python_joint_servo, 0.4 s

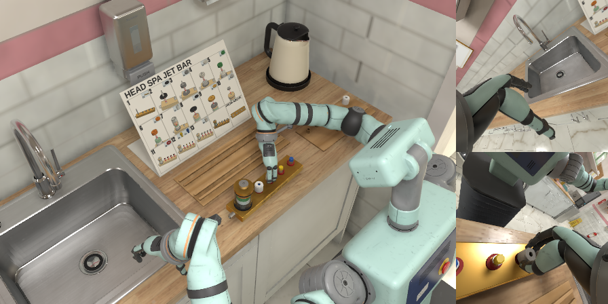R joints 90 33 -53 76 155 -118 -32, 482 -5 56, 0 -1 -100, -74 67 0, 21, tips 13 22 104, 20 56 105, 5 56 105. L joints 133 125 -76 115 136 -125 83, 356 479 272, 0 1 -100, -91 -42 -1, 81, tips 13 10 103, 18 -89 104, 3 -90 105. Torso joints 179. Base. Camera -88 690 1118, 50 -46 -73, -68 -73 -1
right.servo_j([1.575, 0.569, -0.919, 1.334, 2.702, -2.061, -0.559])
right.gripper.move(0.021)
right.move_thumb(0.013, 0.022, 0.104)
right.move_index(0.020, 0.056, 0.105)
right.move_middle(0.005, 0.056, 0.105)
left.servo_j([2.315, 2.178, -1.333, 2.000, 2.382, -2.185, 1.456])
left.gripper.move(0.081)
left.move_thumb(0.013, 0.010, 0.103)
left.move_index(0.018, -0.089, 0.104)
left.move_middle(0.003, -0.090, 0.105)
torso.move(0.179)
base.move(0.000, 0.000, 0.000)

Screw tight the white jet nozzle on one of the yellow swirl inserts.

right.servo_j([1.476, 0.722, -0.872, 1.642, 2.288, -1.616, -0.124])
right.gripper.move(0.004)
right.move_thumb(0.013, 0.031, 0.102)
right.move_index(0.019, 0.052, 0.104)
right.move_middle(0.005, 0.052, 0.103)
left.servo_j([2.315, 2.180, -1.335, 1.999, 2.380, -2.183, 1.453])
